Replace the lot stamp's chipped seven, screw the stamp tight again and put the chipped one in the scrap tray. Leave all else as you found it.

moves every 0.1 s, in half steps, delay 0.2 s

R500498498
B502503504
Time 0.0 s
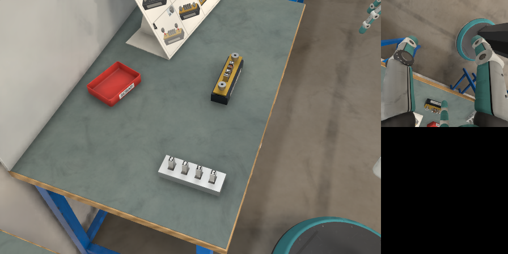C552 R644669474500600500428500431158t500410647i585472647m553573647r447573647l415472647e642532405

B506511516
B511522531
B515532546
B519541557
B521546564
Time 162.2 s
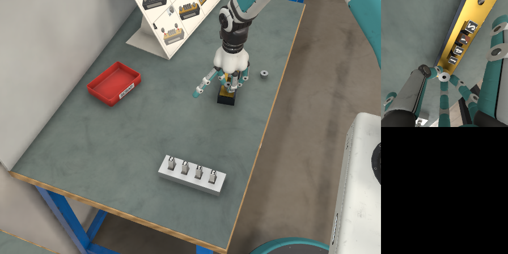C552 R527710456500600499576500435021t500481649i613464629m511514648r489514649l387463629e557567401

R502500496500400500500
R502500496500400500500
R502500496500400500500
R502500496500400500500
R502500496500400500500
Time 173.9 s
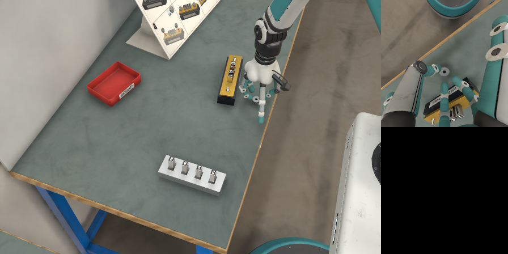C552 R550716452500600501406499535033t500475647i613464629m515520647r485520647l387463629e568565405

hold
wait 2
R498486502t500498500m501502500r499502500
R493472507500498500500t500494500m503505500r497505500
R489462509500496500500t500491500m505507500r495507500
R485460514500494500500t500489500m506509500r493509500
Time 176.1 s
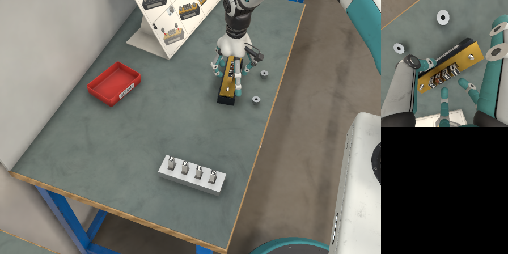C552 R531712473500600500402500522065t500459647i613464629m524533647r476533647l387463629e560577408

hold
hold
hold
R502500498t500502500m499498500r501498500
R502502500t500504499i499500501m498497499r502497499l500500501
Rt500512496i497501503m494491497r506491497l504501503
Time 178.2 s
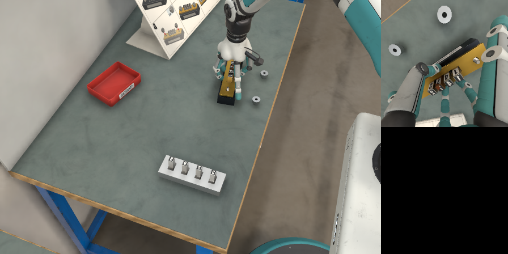C552 R532716473500600500402500522047t500476649i612463630m519530650r481530650l390464631e560579409

Rt500509493
Rt500511492
R502502496t500518490
R504500496t500523488l499500499
R506496495t500521490
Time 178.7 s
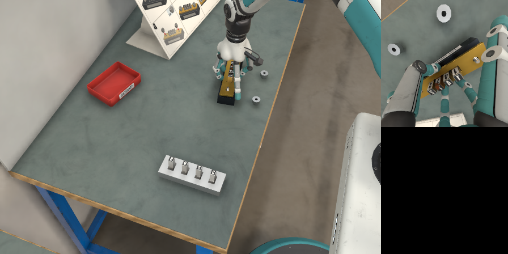C552 R531716473499600501402499522047t500473647i612463630m519528650r481528650l389464631e560579409

R504494496
R502492496
R502490496
R502488498
R500488498
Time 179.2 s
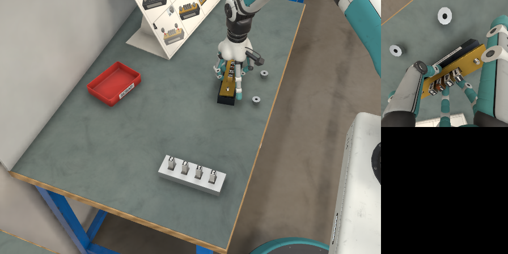C552 R532715473500600500402500522048t500477646i612463630m519531651r481531651l390464632e561579409

R500490498
hold
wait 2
R500490498
R502486496
R502484496
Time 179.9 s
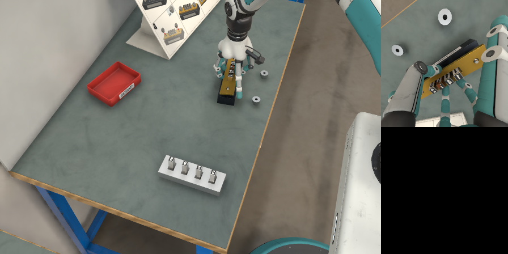C552 R532714473500600500402500522048t500477646i612463630m519532651r481531651l390464632e561578408

R502486498
R502486498
R502486496
R502484496
R502484498
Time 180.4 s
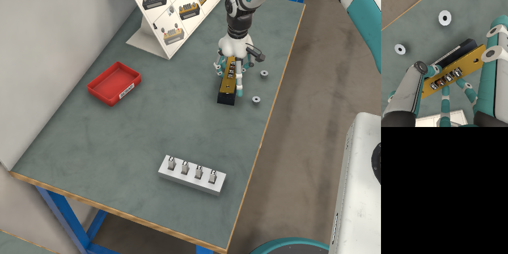C552 R532712473500600500402500522048t500477646i612463630m519532651r481531651l390464632e561576408

R502484500
R502482498
R502480498
R502482498
R502484498
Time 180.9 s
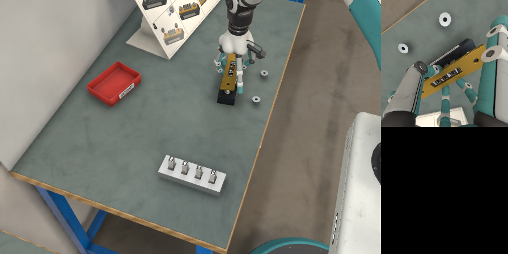C552 R532708473500600500402500522048t500477646i612463630m519532651r481532651l390464632e561573407

R502484498
hold
hold
hold
hold
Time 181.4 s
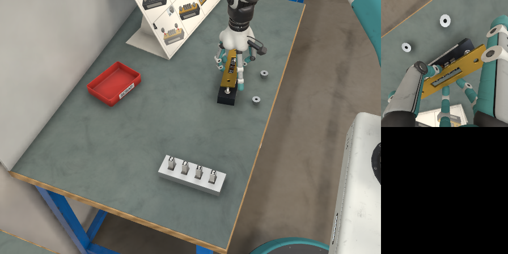C552 R532705473500600500402500522048t500477646i612463630m519532651r481532651l390464632e562571406

R510492495500502500500
R519488490
R529488489500504500500
R535490488
R539494486500504500500
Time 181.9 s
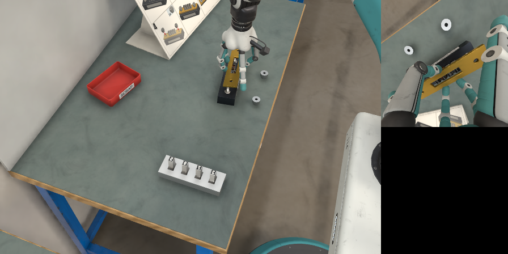C552 R535704472500600500403500523048t500477646i612463630m519532651r481532651l390464632e563570406

R539496486500506500500
R539496488500506500500
R539498488500504500500
R539502488500504500500
R537506486502504500500
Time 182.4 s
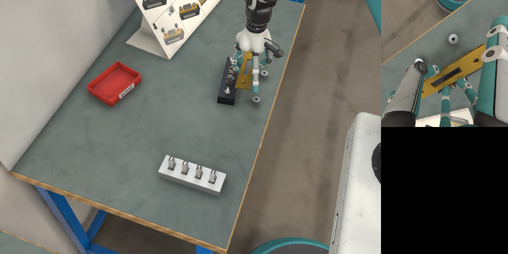C552 R545704469500600500404500528048t500477646i612463630m519532651r481532651l390464632e568566405

R533514487502504500500
R529520489500504500500
R523526490
R517528492500502500500
R511532493
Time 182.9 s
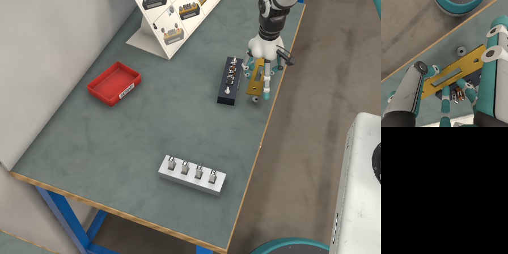C552 R554709467500600500405500531048t500477646i612463630m519532651r481532651l390464632e572565406

R508530495
R506524495
R504514498
R502504498
hold
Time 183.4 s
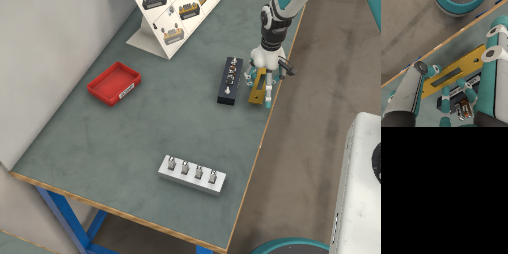C552 R557718466500600500405500532048t500477646i612463630m519532651r481532651l390464632e572571409

hold
R502496496
R502500496
R500502498
R500502498
R500500498
R502498498
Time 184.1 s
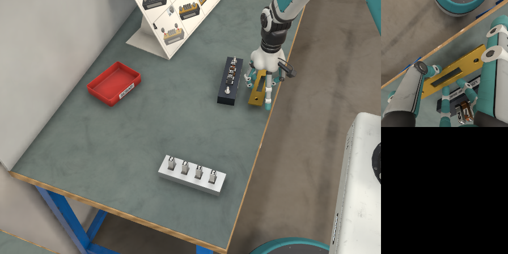C552 R557719466500600500405500532048t500477646i612463630m519532651r481532651l390464632e572572410

R502498498
R500500498
hold
hold
R502496498
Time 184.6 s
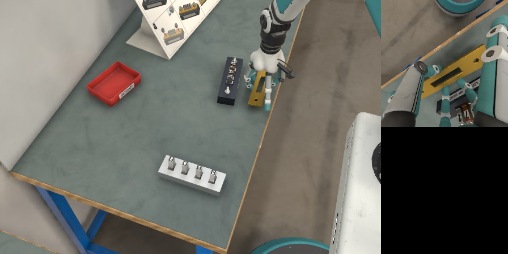C552 R556720466500600500405500532048t500477646i612463630m519532651r481532651l390464632e572573410

R502498498
hold
R500498498
R502500498
R502500498
R502496498
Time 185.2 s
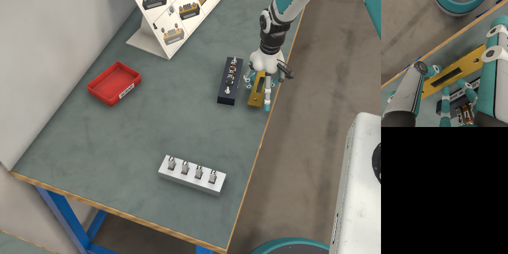C552 R556721466500600500405500532048t500478646i612463630m519532651r481532651l390464632e572574411

hold
hold
hold
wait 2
R502498498t500502500m497490497r504489497
Rt500501500m499495499r501495499l499500499
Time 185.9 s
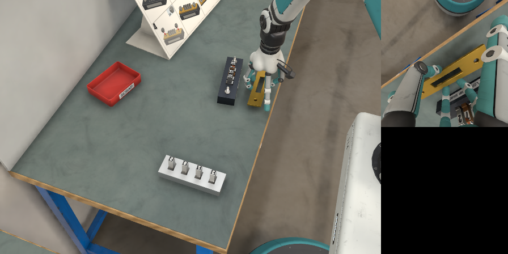C552 R556721466500600500405500532049t500478646i612463630m519532651r482532651l390464632e572574411

Rt500501500m500501500r500501500l499500500
R502498496t500502498r499502500
Rt500502498m501502500r499502500
Rt500500499m501501500r499501500l500499500
Rt500499500m502502500r498502500
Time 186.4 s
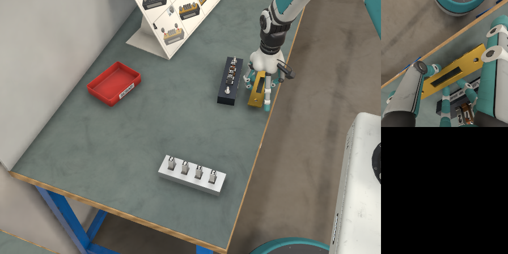C552 R556721466500600500405500532051t500475647i612463630m519533651r481533651l390465632e572574411

Rt500495500m503502499r497502499l499500500
Rt500490499m503500497r497500497l499500499
Rt500488500m503500497r497499497
Rt500488500m504501497r496501497l498499498
Rt500492500l497499497
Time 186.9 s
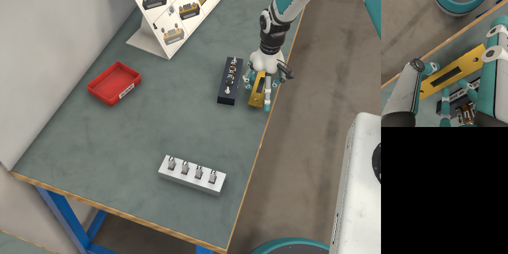C552 R556721466500600500405500532059t500468646i612463630m522534649r479534649l390464632e572574411

Rt500495500m502501499r498501499
Rl497499497
hold
R502490498l497499497
R502482498m500499500
R502468498
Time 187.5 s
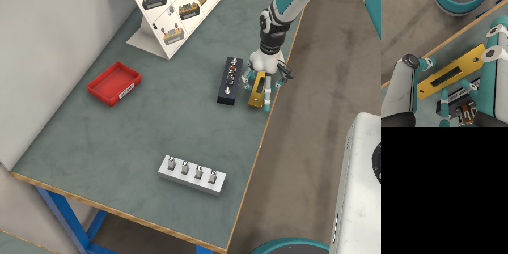C552 R556721466500600500405500532069t500458646i612463630m525535647r475535647l389464631e572574411

R500454496
R500462496
hold
hold
hold
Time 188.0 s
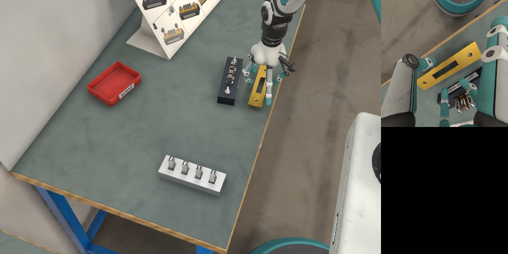C552 R556713466500600500405500532069t500458646i612463630m525534647r475535647l389464631e573568408

R498486500m499499500r501499500l498500498
R492474503500498500500t500504500m497497500r503496500
R486464505500496500500t500507500m495494500r505493500
R481464508500494500500t500510500m494492500r506491500l498499498
R469474511500494500500t500511500m493491500r507490500
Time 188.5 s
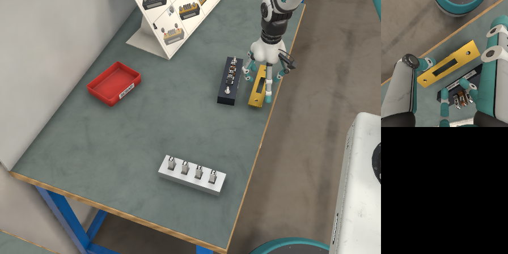C552 R555710466500600500405500531067t500458646i612463630m525533647r476534647l389464631e573566407

R457484514500496500500t500512500m493490500r507490500
R453488515500496500500t500507500m496495500r501498499
R455488517502494500500t500504498i500501500m497496498r503496498l499500499
R457492514t500501500i501500499m499499500r501498500l499499498
R459494514500496500500t500504500i501500499m497496500r502497500
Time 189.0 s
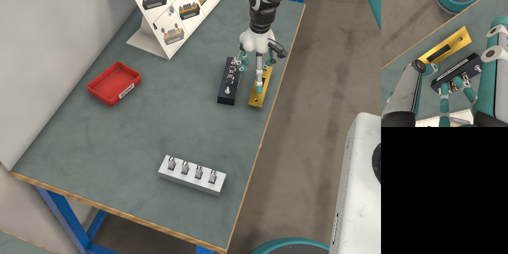C552 R546704470500600500404500527037t500474647i612463630m516522647r485522647l389464631e568566406

R457500514500496500500t500502501r502497501l498499498
R461506512500496500500t500501499m499498499r501498499
R469506509t500506497i499500500m496495497r504494497l498500499
R480504504t500501500i502499498m499499500r501499500l497499497
R490500501t500505499i501500499m497496499r503496499l499500499
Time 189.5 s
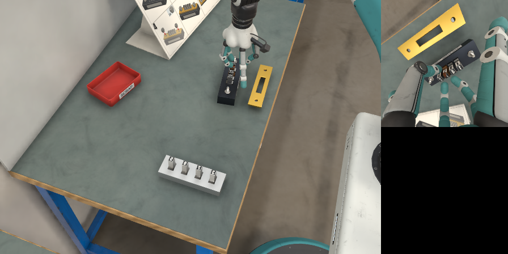C552 R534704475501600500403501523030t500477646i611464631m513518647r486519647l390464632e563571406

Rt500507497i499500501m496494497r504495497l503501503
Rt500498501i503499497m501502501r499501501l499500499
hold
R502498498
Rm502502501
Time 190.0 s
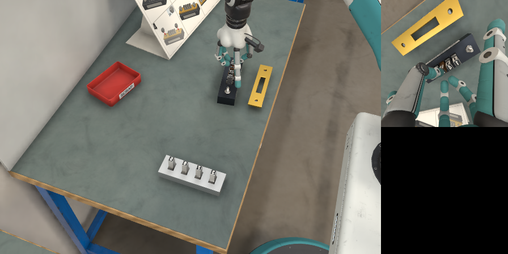C552 R531705476501600500403501522016t500484643i609465633m509513644r490513644l390464632e561573407

Rt500498500i503499497m502502500r498503500
R500502498t500497500m502502500
R500508498
R500514498
R500516500
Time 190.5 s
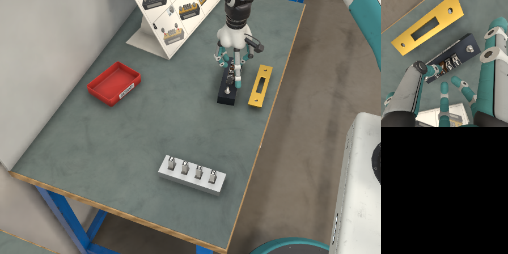C552 R531706476501600500403501522031t500476646i611464631m514519646r486519646l387464629e561574407

R500516500
R502514500
R502512498
R502508498
R500502498
